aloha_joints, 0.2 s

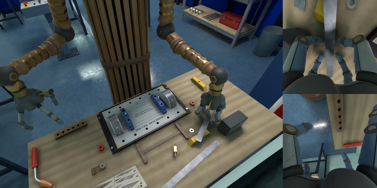R joints -20 -26 52 116 21 -99 15, 300 -520 151, 0 0 -100, 76 -64 0, 149, tips 0 -84 179, 144 0 159, 0 85 179, -146 0 158. L joints 1 -9 18 95 5 -78 70, 479 388 25, 15 2 -99, -2 -100 -2, 73, tips 0 46 179, 46 0 179, 0 -46 179, -46 0 179. Torso joints 693. Base. Camera 885 -69 813, -65 11 -75, 23 97 -6
[0.014, -0.159, 0.308, 1.655, 0.080, -1.357, 1.228, 0.37, 0.000, 0.046, 0.179, 0.046, 0.000, 0.179, 0.000, -0.046, 0.179, -0.046, 0.000, 0.179, -0.358, -0.457, 0.904, 2.031, 0.361, -1.722, 0.265, 0.76, 0.000, -0.084, 0.179, 0.144, 0.000, 0.159, 0.000, 0.085, 0.179, -0.146, 0.000, 0.158, 0.693, 0.000, 0.000, 0.000]

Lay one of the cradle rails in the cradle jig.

[0.005, -0.193, 0.288, 1.685, 0.060, -1.301, 1.258, 0.37, 0.000, 0.046, 0.179, 0.046, 0.000, 0.179, 0.000, -0.046, 0.179, -0.046, 0.000, 0.179, -0.359, -0.455, 0.904, 2.030, 0.360, -1.723, 0.266, 0.77, 0.000, -0.084, 0.179, 0.147, 0.000, 0.157, 0.000, 0.085, 0.179, -0.145, 0.000, 0.158, 0.693, 0.000, 0.000, 0.000]
